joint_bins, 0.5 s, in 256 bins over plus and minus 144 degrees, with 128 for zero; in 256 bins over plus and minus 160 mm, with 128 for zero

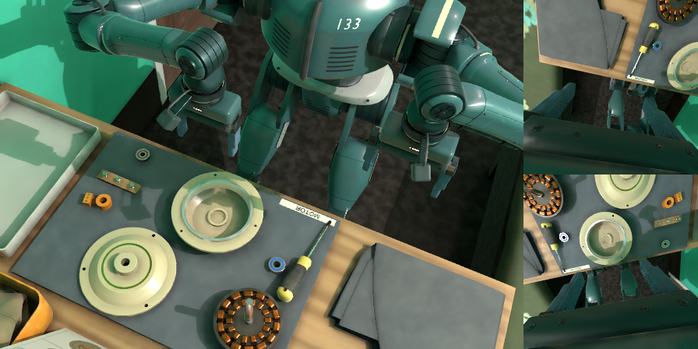R joints 98 28 -70 102 -78 111 -102, 406 -87 283, 0 0 -100, 0 -100 0, 91. L joints 103 59 -68 118 -67 115 -115, 347 251 309, 0 0 -100, 0 -100 0, 110. Torso joints 330. Base. Camera 938 229 1104, -51 -20 -83, -42 91 4

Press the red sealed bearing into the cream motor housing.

129 145 117 141 128 117 123 117 133 131 116 120 123 124 115 255 129 128 128 128
